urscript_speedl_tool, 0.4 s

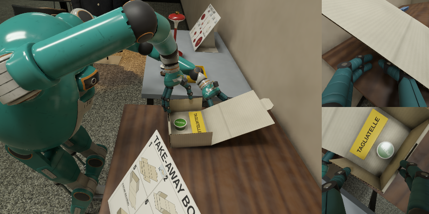R 102 541 705, 26 95 -17, -80 11 -59, 113, tips 0 -67 145, 12 63 147, -12 65 147. L 329 610 745, 54 41 -74, -84 21 -50, 12, tips 0 15 145, 12 -14 146, -12 -14 146. Base. Camera 637, 3 63 78, 100 -5 0

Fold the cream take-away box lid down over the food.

speedl(in_tool([0.008, -0.020, 0.023, -0.29, -0.16, -0.06]), a=5) # right
rq_move(26) # right
set_thumb([0.000, 0.000, 0.000]) # right
set_index([0.000, 0.000, 0.000]) # right
set_middle([0.000, 0.000, 0.000]) # right
speedl(in_tool([0.043, 0.017, -0.012, -0.17, 0.02, 1.09]), a=5) # left
rq_move(198) # left
set_thumb([0.000, 0.027, 0.000]) # left
set_index([0.000, -0.018, 0.000]) # left
set_middle([0.000, -0.018, 0.000]) # left
set_base([0.000, 0.000, 0.000])
